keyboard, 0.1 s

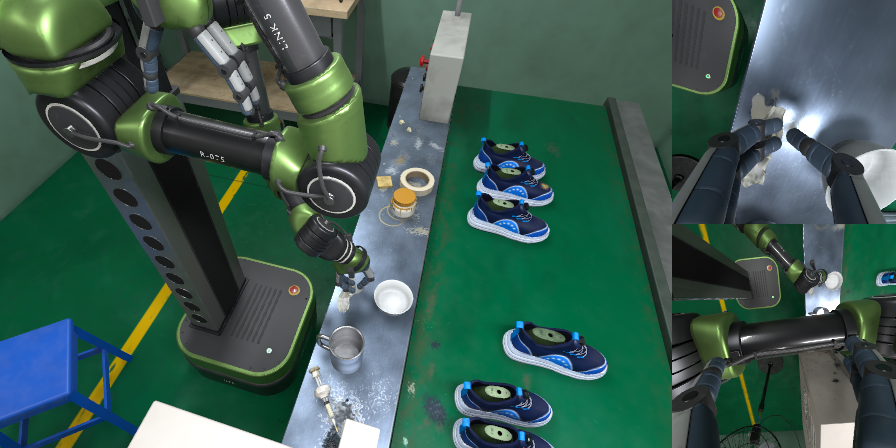R -185 281 468, 0 100 0, 96 0 -29, 126, tips 0 -75 146, 12 74 147, -12 74 147. L 42 913 551, 12 99 0, 99 -12 -2, 4, tips 0 11 145, 12 -10 146, -12 -9 146. Camera 1680, -1 77 64, 100 1 0

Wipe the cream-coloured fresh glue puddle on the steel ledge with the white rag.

L> a5 f1 s8 z3
